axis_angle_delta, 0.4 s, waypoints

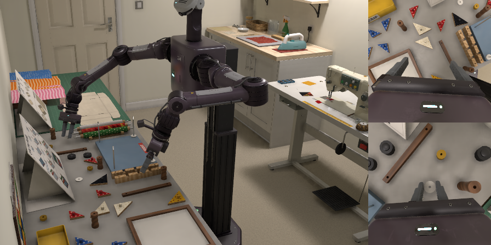R 640 -338 44, 32 32 -89, 71 -71 0, 31. L 415 378 214, 36 -21 -91, -50 -87 0, 110. Base. Camera 818 1696 997, -36 -84 -41, -92 39 1

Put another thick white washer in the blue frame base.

right position: -11.2 4.6 8.3; rotation: 0.03 0.02 1.00 11.1; gripper: 0.0
left position: -0.1 0.0 0.0; rotation: -0.52 -0.85 0.06 0.1
